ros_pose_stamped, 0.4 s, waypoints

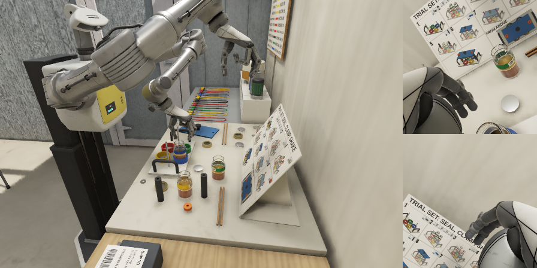R 669 -127 435, 0 0 -100, 100 -8 0, 70, tips 12 8 134, 26 94 136, 6 93 135, -11 43 72. L 441 -38 134, 0 0 -100, -99 -12 0, 45, tips 13 -19 134, 26 -81 136, 6 -80 135, -12 -46 60. Base. Camera 650 -870 583, -13 88 -46, 99 13 -2
right_pose: {position: {x: 0.6691, y: -0.1269, z: 0.4350}, orientation: {x: -0.735, y: -0.678, z: -0.002, w: 0.001}}
right_gripper: {position: 0.0696}
right_thumb: {thumb_x: 0.0116, thumb_y: 0.0077, thumb_z: 0.1339}
right_index: {index_x: 0.0257, index_y: 0.0936, index_z: 0.1356}
right_middle: {middle_x: 0.0065, middle_y: 0.0935, middle_z: 0.1353}
right_ring: {ring_x: -0.0105, ring_y: 0.0429, ring_z: 0.0716}
left_pose: {position: {x: 0.4410, y: -0.0377, z: 0.1342}, orientation: {x: 0.748, y: -0.663, z: -0.001, w: 0.000}}
left_gripper: {position: 0.0447}
left_thumb: {thumb_x: 0.0135, thumb_y: -0.0194, thumb_z: 0.1336}
left_index: {index_x: 0.0263, index_y: -0.0805, index_z: 0.1356}
left_middle: {middle_x: 0.0061, middle_y: -0.0800, middle_z: 0.1353}
left_ring: {ring_x: -0.0116, ring_y: -0.0464, ring_z: 0.0600}
base: {forward: 0.0000, left: 0.0000, turn_left: 0.000}

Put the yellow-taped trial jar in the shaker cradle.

right_pose: {position: {x: 0.6236, y: -0.1633, z: 0.3550}, orientation: {x: -0.801, y: -0.599, z: 0.001, w: 0.000}}
right_gripper: {position: 0.0626}
right_thumb: {thumb_x: 0.0117, thumb_y: 0.0113, thumb_z: 0.1341}
right_index: {index_x: 0.0257, index_y: 0.0919, index_z: 0.1355}
right_middle: {middle_x: 0.0065, middle_y: 0.0916, middle_z: 0.1353}
right_ring: {ring_x: -0.0105, ring_y: 0.0429, ring_z: 0.0715}
left_pose: {position: {x: 0.5248, y: 0.0140, z: 0.1542}, orientation: {x: 0.749, y: -0.663, z: -0.002, w: 0.001}}
left_gripper: {position: 0.0654}
left_thumb: {thumb_x: 0.0125, thumb_y: -0.0107, thumb_z: 0.1336}
left_index: {index_x: 0.0253, index_y: -0.0919, index_z: 0.1356}
left_middle: {middle_x: 0.0066, middle_y: -0.0912, middle_z: 0.1353}
left_ring: {ring_x: -0.0105, ring_y: -0.0437, ring_z: 0.0699}
base: {forward: 0.0001, left: 0.0003, turn_left: 0.000}
